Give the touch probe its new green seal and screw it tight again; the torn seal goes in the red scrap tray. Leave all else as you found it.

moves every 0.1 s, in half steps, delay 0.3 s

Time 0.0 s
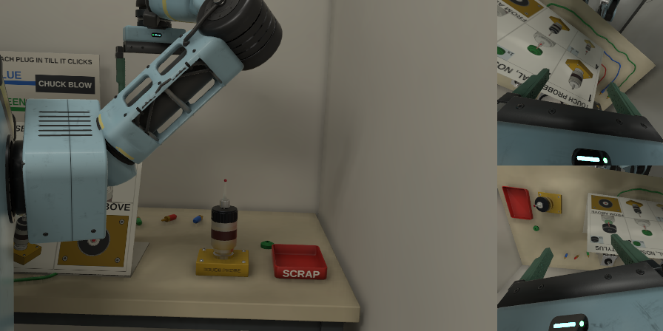C510 R453517504500600500406500466110e495486444 L365527495500600500406500466110e297492463

hold
B500501495
B498504482
B497507465
B496510451
B495513440
B495514435
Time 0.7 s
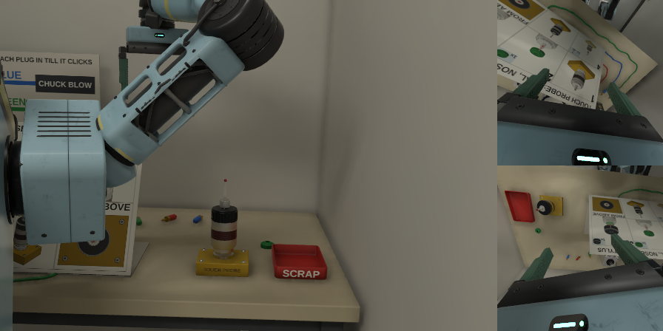C510 R458517499500600500404500471110e495486436 L368527495500600500404500471110e299492466

B495514436
B496512442
B497510452
B498507466
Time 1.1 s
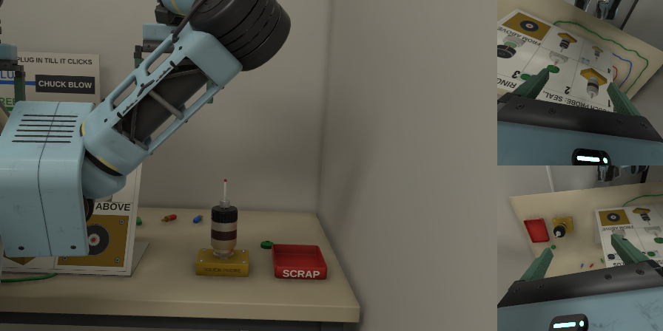C510 R469517479499600500401500490110e495486410 L381527491500600500401500489110e307492477

B499503483
hold
hold
hold
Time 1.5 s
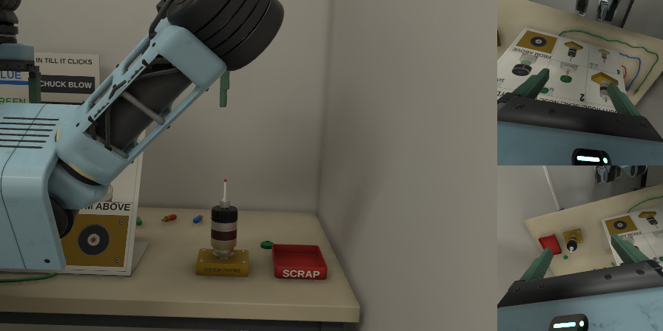C510 R474517466500600500400500501110e492486396 L387527489500600500400500500110e313492482

hold
hold
hold
hold
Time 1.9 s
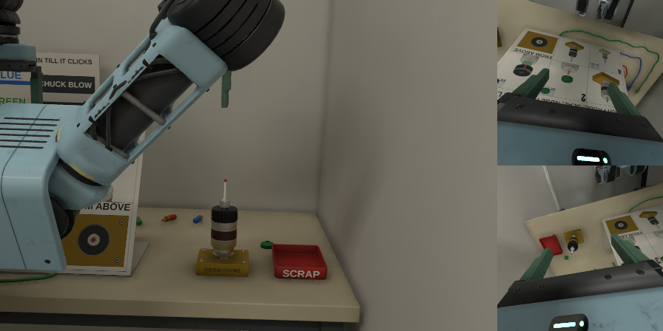C510 R474517467500600500400500500110e492486396 L388527489500600500400500500110e313492482

R509522521500546500460
R519546539500594500460
R524552543501606498460e478476517
R523548541501600498460e499492525
R524546539502596501463e508498531
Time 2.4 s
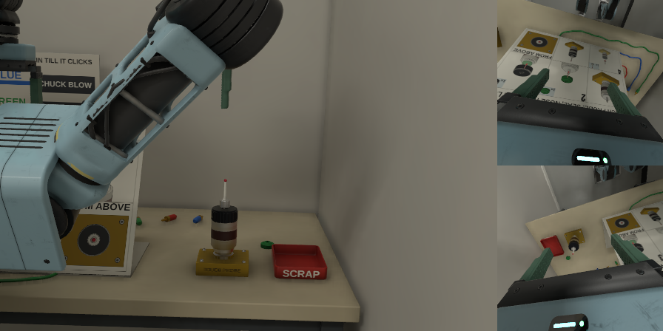C510 R475521470500600500403500524099e489482397 L388527489500600500400500500110e313492482

R524546539502596501500e507500533
R521548540500598500500e508502535
R521548540501598498500e501496537
R521546540503596499500e504500536
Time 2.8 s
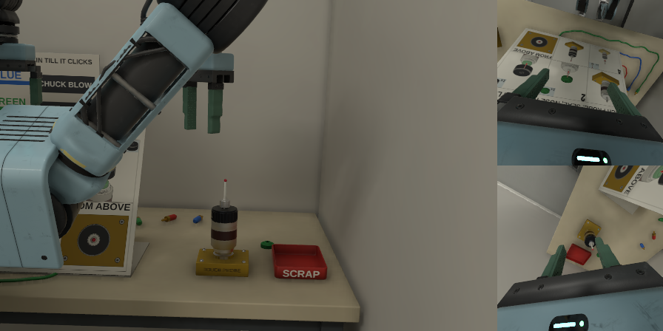C510 R480531478500600500446500584041e489481403 L388527489500600500400500500110e313492482

R521546540502596501500e498496538
R522546538502596501500e504502540
R519538533501584498500e519516533
R513532527502566501500e531530525
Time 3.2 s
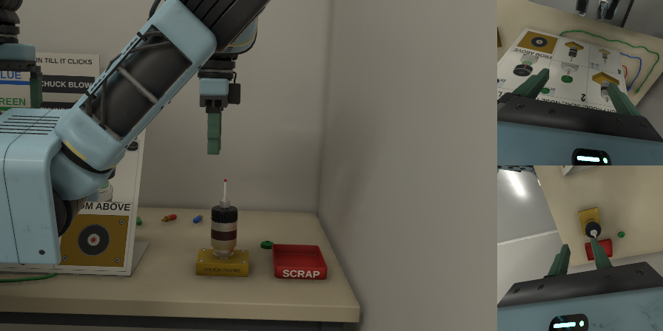C510 R485542487500600500517500599040e490480412 L387527489500600500400500500110e313492482

R509520516502540501500e523524513
R504508506501518498500e509510505
hold
R498500499500500500500
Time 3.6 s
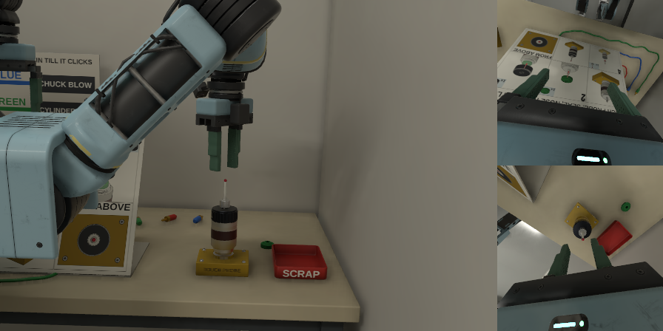C510 R489550493499600500568501574040e494485418 L388527489500600500400500500110e313492482

R500500500
hold
R500502500
R500526500500498500500
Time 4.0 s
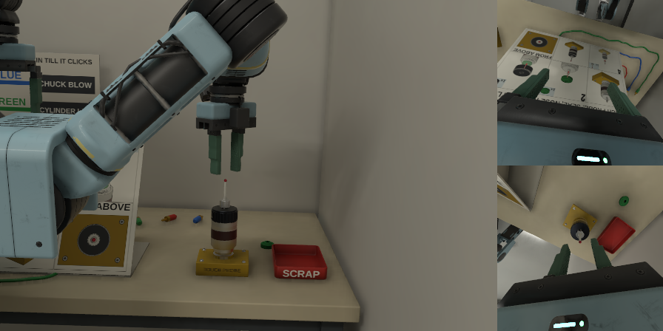C510 R489550494500600500571500571040e495485418 L387527489500600500400500500110e313492482

R500556500500496500500
R500566500500496500500
R500560500
R500542500
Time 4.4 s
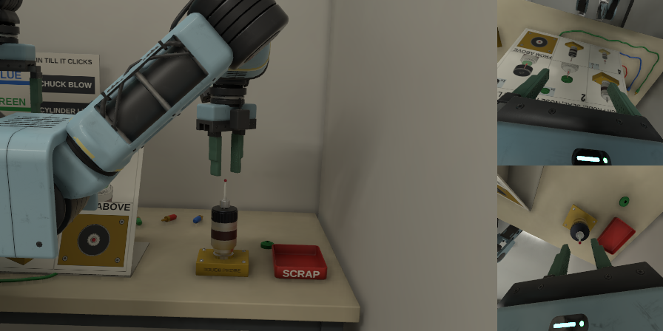C510 R489554494500600500570500571040e496487419 L387527489500600500400500500110e313492482

R500526500
R500512500
R500504500
hold
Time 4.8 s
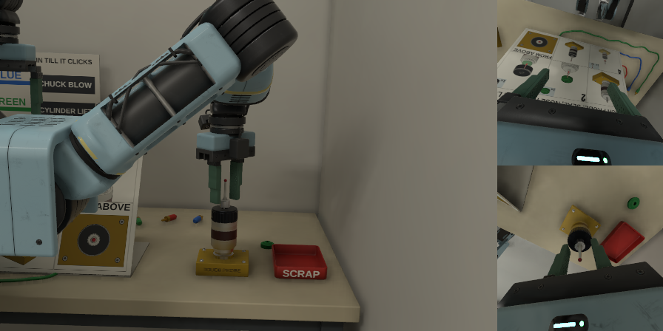C510 R489565494500600500569500572040e498489421 L388527489500600500400500500110e313492482

R500500500500500500460
hold
hold
hold
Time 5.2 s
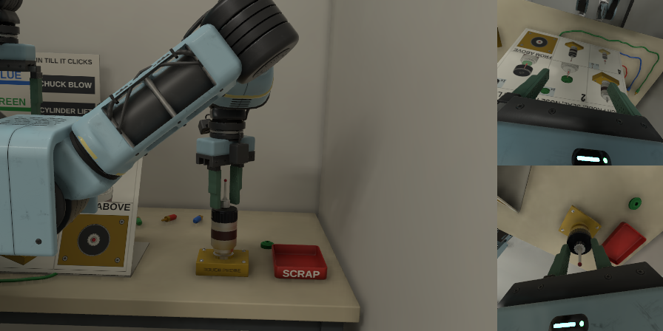C510 R489566494500600500569500572032e498490421 L388527489500600500400500500110e313492482

hold
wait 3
R502500501500452500500
R502500501500404500500
R502500501500388500500e530542494
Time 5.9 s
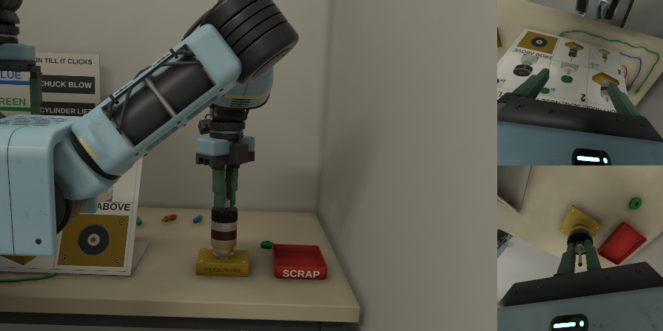C510 R489567494500600500569500572019e498490421 L387527489500600500400500500110e313492482

R502500501500386500500
R503500499500386500500
R503500499500386500500
R503500499498388499500
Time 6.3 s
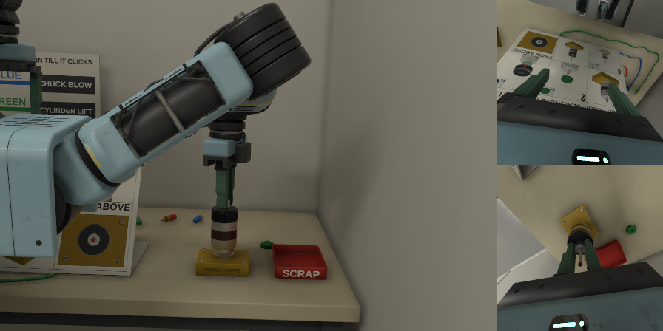C510 R489567494500600500509500600019e505499420 L387527489500600500400500500110e313492482

R503500499498388499500
R503500499500386500500
R503500499500386500500
R503500499499386497500
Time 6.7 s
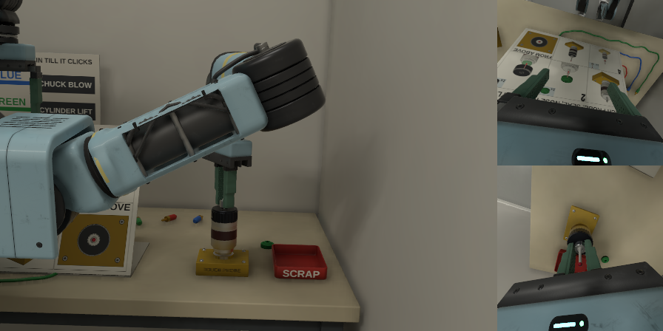C510 R488566494500600500430500572019e510509420 L387527489500600500400500500110e313492482

R503500499499386497500
R503500497498388499500
R503500497498388499500
R503500497498386499500
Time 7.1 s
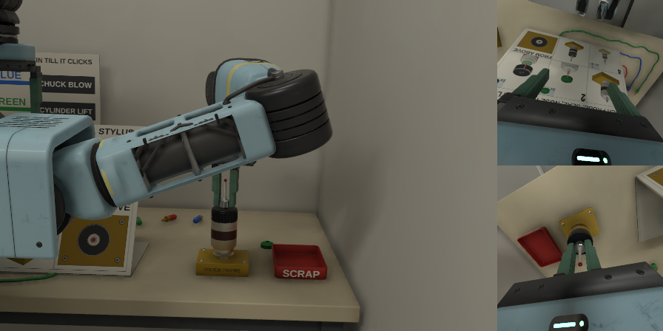C510 R488566494500600500402500482018e513516421 L387527489500600500400500500110e313492482

R503500497500386500500
R503500497501386498500
R503500497499386497500
R503500497499386497500
